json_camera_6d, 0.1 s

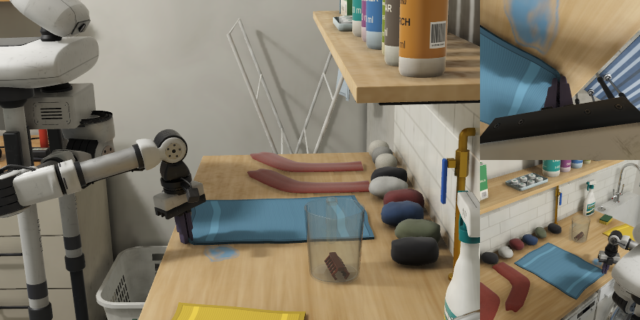R -124 177 1658, 13 93 35, -73 33 -59, 3. Camera 628, -4 -96 -27
{"arm": {"position": [-0.124, 0.177, 1.658], "rotation": [0.666, 0.178, -0.724, -0.734, 0.328, -0.594], "gripper": 0.003}}

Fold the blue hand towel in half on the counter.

{"arm": {"position": [-0.120, 0.170, 1.659], "rotation": [0.665, 0.180, -0.725, -0.735, 0.327, -0.594], "gripper": 0.000}}
